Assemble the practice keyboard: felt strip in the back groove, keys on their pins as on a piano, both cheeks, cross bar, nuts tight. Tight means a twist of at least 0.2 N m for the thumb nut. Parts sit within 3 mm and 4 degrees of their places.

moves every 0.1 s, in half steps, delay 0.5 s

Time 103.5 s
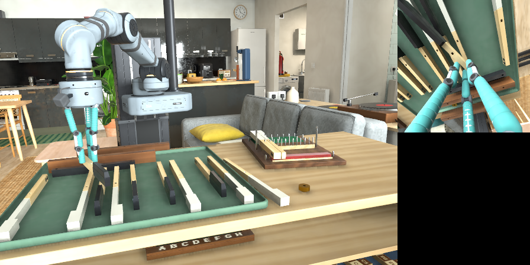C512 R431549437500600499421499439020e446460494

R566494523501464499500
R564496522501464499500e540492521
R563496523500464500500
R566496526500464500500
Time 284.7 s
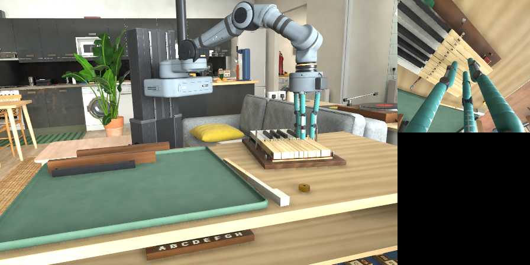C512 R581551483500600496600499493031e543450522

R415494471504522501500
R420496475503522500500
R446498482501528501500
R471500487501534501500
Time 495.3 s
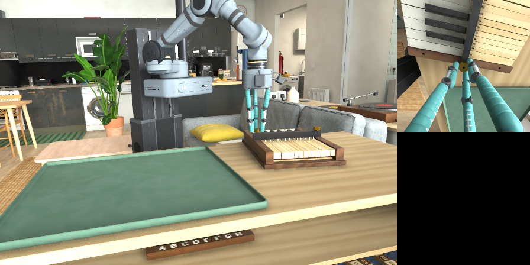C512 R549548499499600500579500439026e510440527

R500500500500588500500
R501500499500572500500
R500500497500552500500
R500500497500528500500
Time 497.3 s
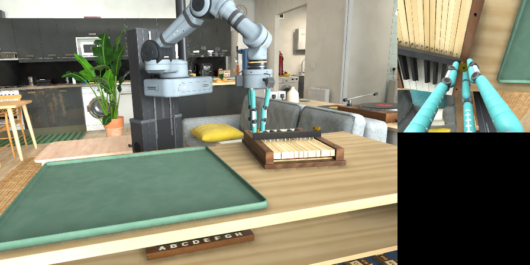C512 R549548499499600501448500415026e509442527

R499502501500404500500
R499502501500396500500
R500500500500396500500
R500500500500394500500e499502501
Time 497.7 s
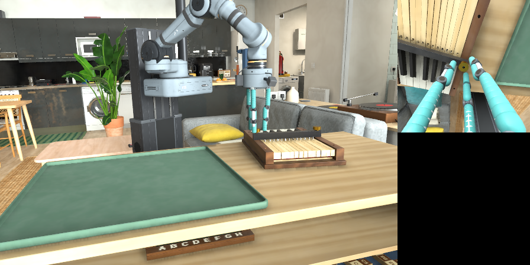C512 R549547499500600500460500408041e509441527

R500500500500394500500
R500500500500394500500
R501500501500394500500
R501502501500394500500
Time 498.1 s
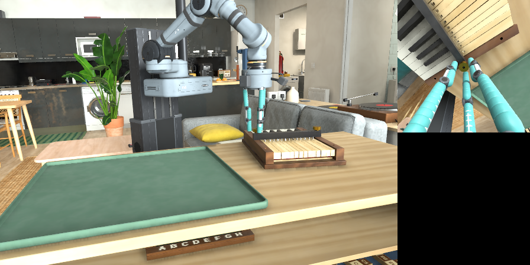C512 R549548499500600500532500405033e509440527

R500500500500394500500
R499500501500396500500
R500500500500396500500
R500500500500394500500e499502499
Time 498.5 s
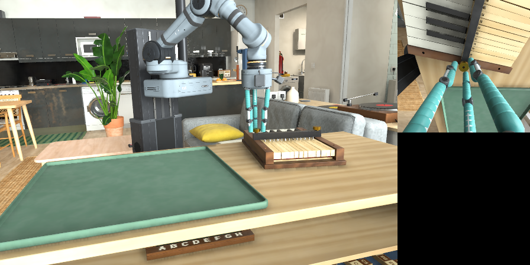C512 R549548500500600500594500466033e510440527

R500500500500394500500
R499500499500396500500
R500500500500394500500
R500500500500394500500
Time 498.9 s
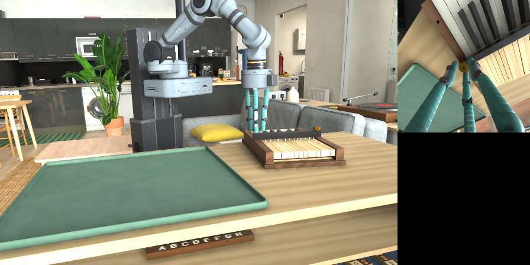C512 R549548500501600499590500544033e510439527

R500500500499396501500
R500500500499394501500e501504501
R500500500500394500500
R500500500500394500500
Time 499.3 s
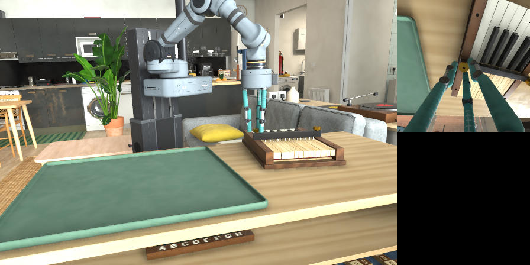C512 R549548500501600500540500592033e510439527

R500500500500396500500
R501500499501394501500
R501500499500394500500
R500500500500396500500
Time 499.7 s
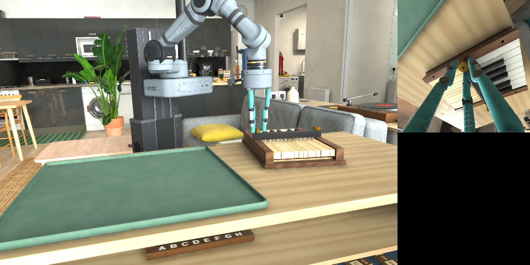C512 R549548500501600500452500588033e510439527

R499500501500398500500
R499500501500416500500e496504502
R499500501499440501500
R499500501500468500500
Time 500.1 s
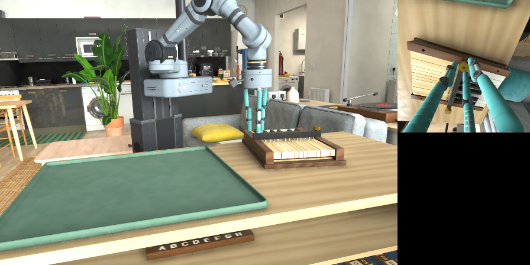C512 R549548499500600501407500537033e511438527

hold
R501500499
hold
R500500500500500500490
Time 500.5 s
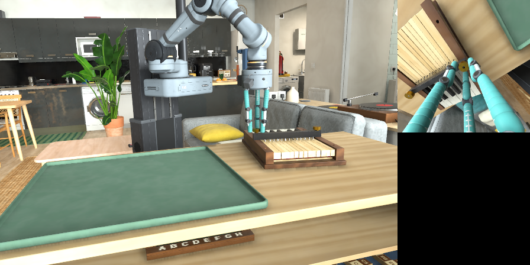C512 R549548500500600501406500466033e511439527

hold
hold
hold
R499500501500504500500
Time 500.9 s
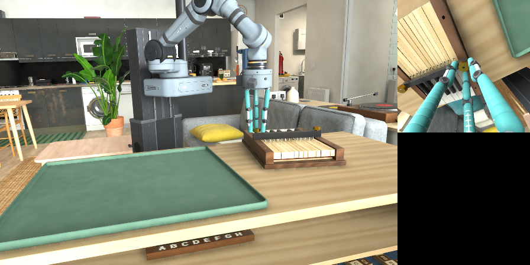C512 R549548500500600501408500461033e511439527

R499500501500526500500
R499500501500552500497
R499500501500574500500
R500500503500590500500
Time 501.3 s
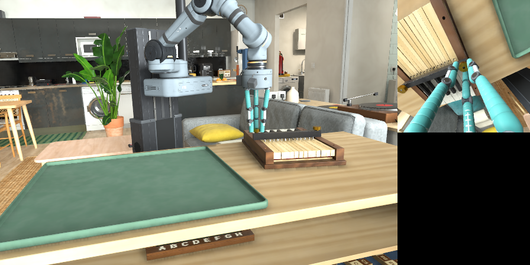C512 R549548499500600501408500461025e511439526

R500500500500598500500
R500500500501600501500
R500500500501600501500e497506500
R500500500500600500500
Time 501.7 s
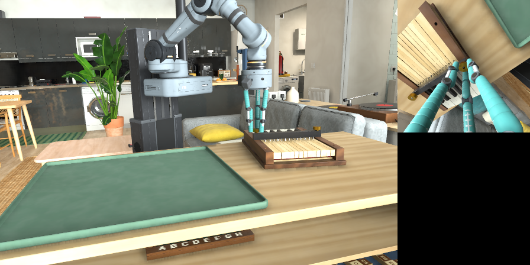C512 R549548499500600500401500487025e511438527

R500500500500598500500
R501500501500598500500
R501500501500598500500
R501500501500600500500
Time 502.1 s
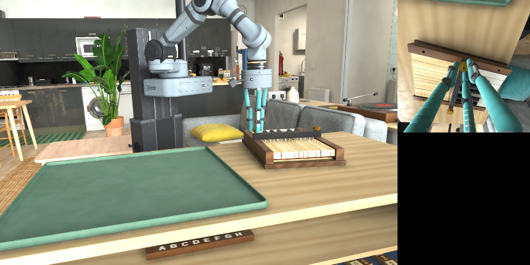C512 R549548499500600500418500557025e511438527

R501498501501600499500e494504500
R501498501501600499500
R501498501500598500500
R501498501500598500500
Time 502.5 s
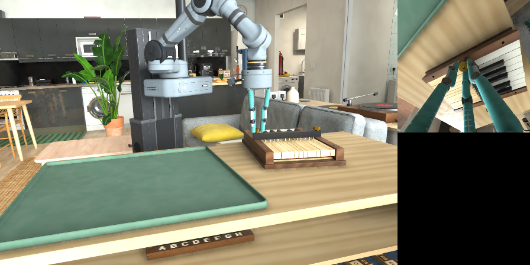C512 R549548500500600500488500599025e511439527

R501498501499600499500
R501498501499600499500
R500498500500598500500e496506502
R500498500501598499500
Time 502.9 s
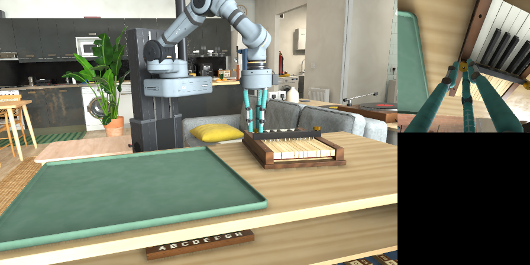C512 R549548499500600500552500586025e510439527

R500500500500598497500
R500500500500600500500
R500500500500600500500
R500500500500600500500
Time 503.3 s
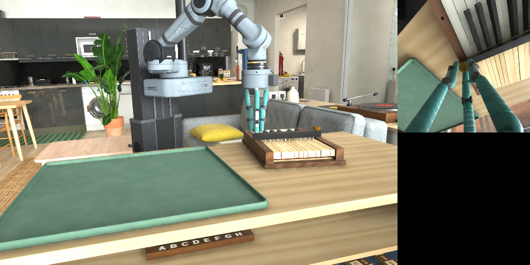C512 R549548499500600499596501527025e510439527

R500500500500600500500e497508500
R500500500500600500500
R500500500500600500500
R500500500500598500500
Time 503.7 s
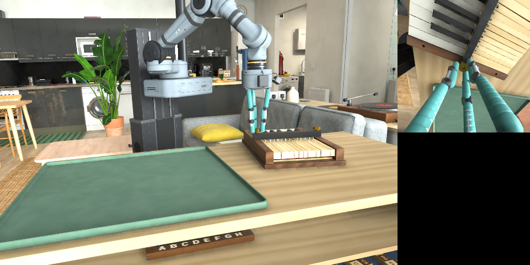C512 R549548499500600500584500446025e510440527

R500500500500598500500
R500500500500596500500
R500500500500578500500e493506502
R499500501500556500500
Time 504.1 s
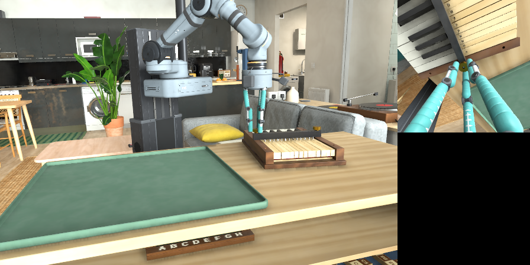C512 R549548499500600500533500406025e510441527

R499500501500530500500
hold
hold
hold
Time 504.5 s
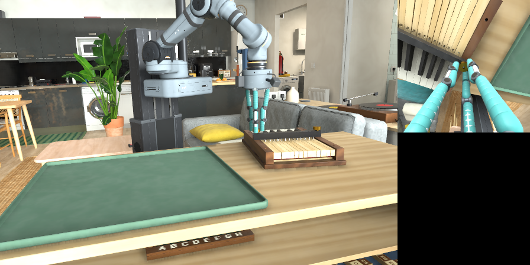C512 R549548499500600500463500407025e509441527

hold
R499500501500500500508
hold
hold
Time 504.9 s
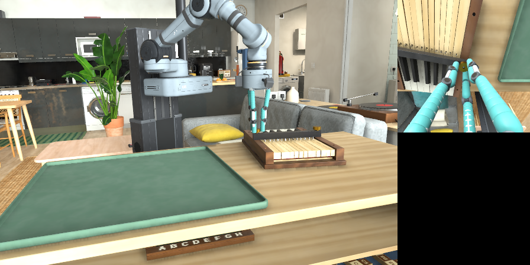C512 R549548499500600500446500416025e509442527

R501498499
R501498499500486500500
R501500499500460500500
R500502500500432500500
R500500500500410500500
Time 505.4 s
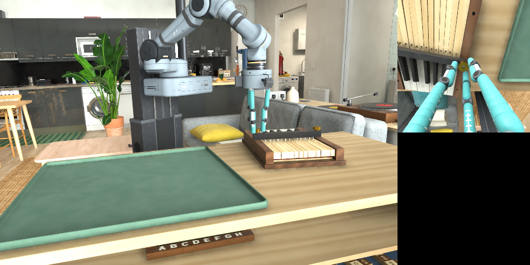C512 R549548500500600500446500416033e509442527

R500498500500398500500
R500500500500394500500
R500500500500394500500
R500500500500396500500e499502501
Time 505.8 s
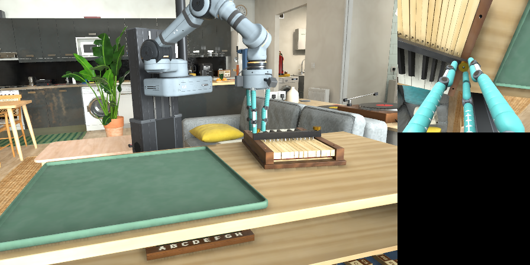C512 R549548500500600500464500407033e509441527

R500500500500396500500
R500498500500394500500
R501498499500392500500
R501502499500394500500
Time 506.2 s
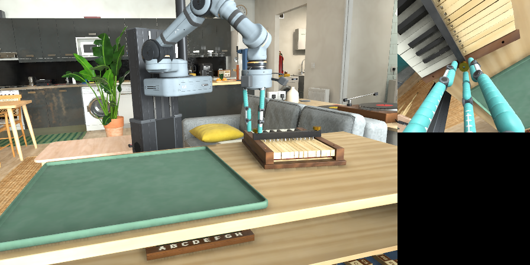C512 R549548500500600500540500408033e510440527

R500502500500396500500
R499500501500394500500
R499500501500394500500e497502500
R499500501500394500500
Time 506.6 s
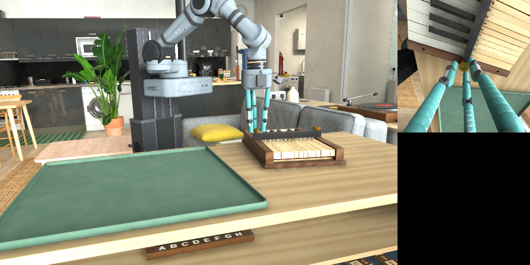C512 R549548500500600500597500475033e510440527

R500500500500394500500
R500500500500394500500
R500500500500394500500
R500500500500394500500
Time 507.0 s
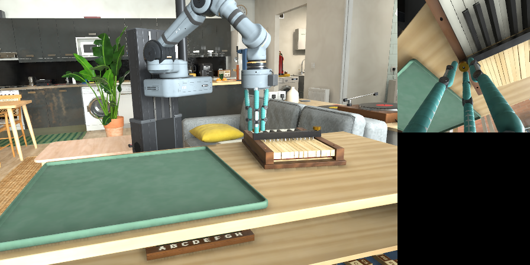C512 R549548500500600500585500552033e510439527

R500500500500394500500e501504499
R500500500499394501500
R500498500499394501500
R500498500500396500500
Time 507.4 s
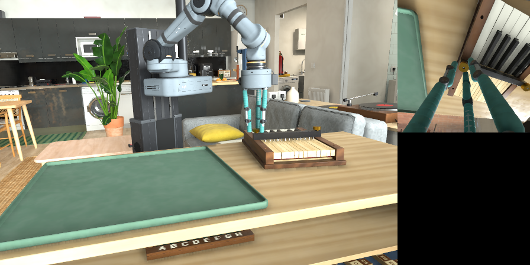C512 R549548500501600500531500595033e510439527

R500500500501394501500
R501502499500394500500
R501502499500394500500e500504500
R499500501500394500500
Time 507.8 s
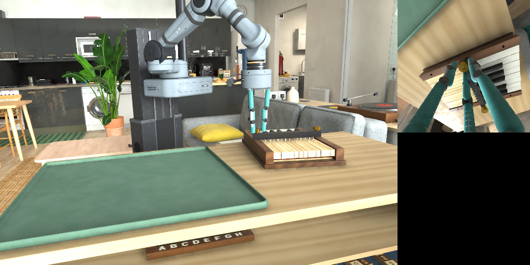C512 R549548500501600500453500588033e510439527

R499498501500406500500
R500498500500428500500
R500500500500454500500
hold
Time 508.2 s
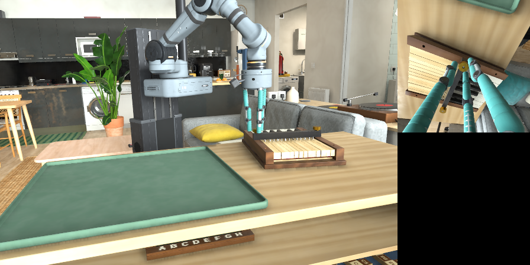C512 R549548500500600501401500517033e511438527

R500500500500496500500
hold
hold
R500500500499502501490
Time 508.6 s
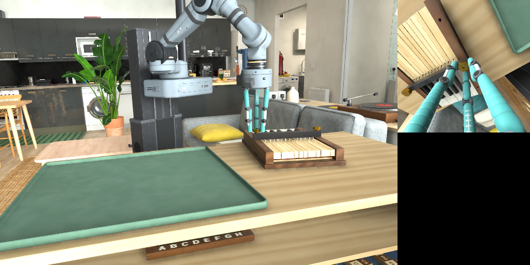C512 R549548500500600501407500462033e511438527

hold
R500500503500500500500
R499500501
R500500503500512500500
R500500503500536500497
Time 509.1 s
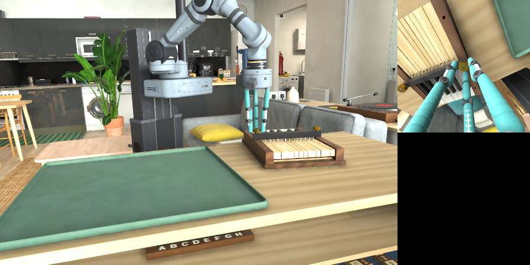C512 R549548500500600501408500460033e511438527

R499500501500560500500
R499502501501580499500
R499502501501590499500e494506497
R499502501501594501500
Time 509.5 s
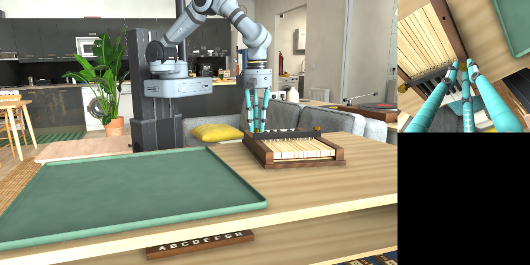C512 R549548500500600500408500461025e511438527

R499502501501594501500
R499500501501594501500
R499502501500594500500
R499502501500592500500
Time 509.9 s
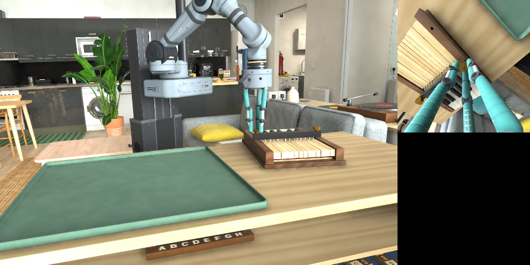C512 R549548500501600500400501510025e510438527

R499500501501592499500e494506500
R499500501501594499500
R500500503500594500500
R500502503501594501500
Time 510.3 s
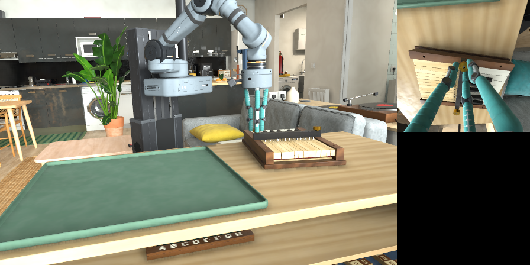C512 R549548500500600500432500573025e511438527

R500502503503594500500
R499502501501594499500
R499502501500582500500e496506502
R499500501500564500500
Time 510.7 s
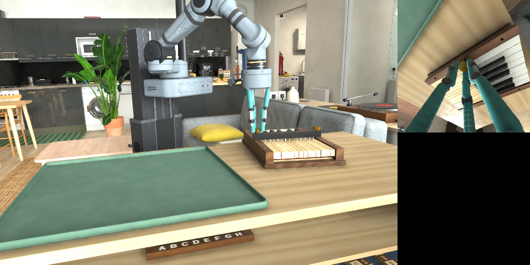C512 R549548500501600500486500599025e510439527

R499500501500542500500
hold
hold
R499500501501500499500
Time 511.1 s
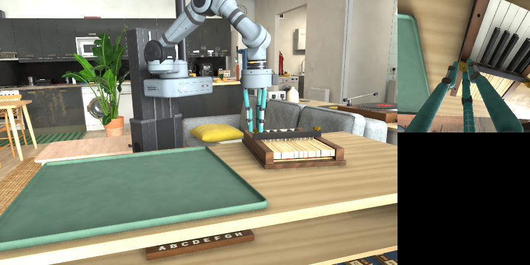C512 R549548500500600499561500580025e510439527

hold
hold
R500500500501522501500
R500500500501548501500
